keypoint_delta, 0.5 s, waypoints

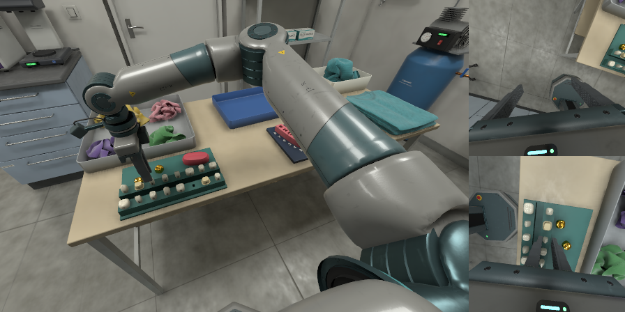R -266 441 377, 0 100 0, -36 0 93, 24. L -551 255 65, 0 100 0, 68 0 73, 128. Base. Head -28 44. Camera 519, 0 69 72, 100 0 0

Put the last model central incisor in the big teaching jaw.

R504511497 L500500500 B500500500 E500500
